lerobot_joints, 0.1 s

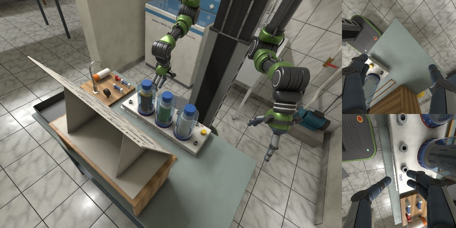R joints -13 -20 106 3 -109 12, 314 -176 105, 29 -3 -96, 96 4 29, 33, tips 0 -26 146, 12 24 147, -12 24 147. L joints 24 -13 122 -10 -71 -164, 400 382 252, 0 0 -100, 77 64 0, 126, tips 0 75 145, 12 -73 147, -12 -73 147. Torso joints 828. Base. Camera 907 275 750, -57 -32 -76, -60 79 12
{"right_j1.pos": -12.9, "right_j2.pos": -20.4, "right_j3.pos": 105.6, "right_j4.pos": 2.5, "right_j5.pos": -108.5, "right_j6.pos": 12.1, "right_grip.pos": 26, "right_thumb_x.pos": 0.0, "right_thumb_y.pos": -25.6, "right_thumb_z.pos": 145.7, "right_index_x.pos": 11.5, "right_index_y.pos": 24.4, "right_index_z.pos": 146.8, "right_middle_x.pos": -11.5, "right_middle_y.pos": 24.3, "right_middle_z.pos": 146.6, "left_j1.pos": 23.9, "left_j2.pos": -12.7, "left_j3.pos": 122.4, "left_j4.pos": -10.4, "left_j5.pos": -71.1, "left_j6.pos": -164.4, "left_grip.pos": 100, "left_thumb_x.pos": 0.0, "left_thumb_y.pos": 74.5, "left_thumb_z.pos": 145.4, "left_index_x.pos": 11.5, "left_index_y.pos": -73.3, "left_index_z.pos": 146.7, "left_middle_x.pos": -11.5, "left_middle_y.pos": -73.0, "left_middle_z.pos": 147.0, "t1.pos": 828.1, "forward.pos": 0.0, "left.pos": 0.0, "turn_left.pos": 0.0}

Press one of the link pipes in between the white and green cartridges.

{"right_j1.pos": 2.6, "right_j2.pos": -20.8, "right_j3.pos": 105.5, "right_j4.pos": -4.0, "right_j5.pos": -105.9, "right_j6.pos": -3.5, "right_grip.pos": 26, "right_thumb_x.pos": 0.0, "right_thumb_y.pos": -25.2, "right_thumb_z.pos": 145.9, "right_index_x.pos": 11.5, "right_index_y.pos": 24.2, "right_index_z.pos": 146.8, "right_middle_x.pos": -11.5, "right_middle_y.pos": 24.0, "right_middle_z.pos": 146.7, "left_j1.pos": 23.8, "left_j2.pos": -12.7, "left_j3.pos": 122.4, "left_j4.pos": -10.5, "left_j5.pos": -71.1, "left_j6.pos": -164.4, "left_grip.pos": 100, "left_thumb_x.pos": 0.0, "left_thumb_y.pos": 74.5, "left_thumb_z.pos": 145.5, "left_index_x.pos": 11.5, "left_index_y.pos": -73.2, "left_index_z.pos": 146.8, "left_middle_x.pos": -11.5, "left_middle_y.pos": -72.9, "left_middle_z.pos": 147.0, "t1.pos": 828.1, "forward.pos": 0.0, "left.pos": 0.0, "turn_left.pos": 0.0}
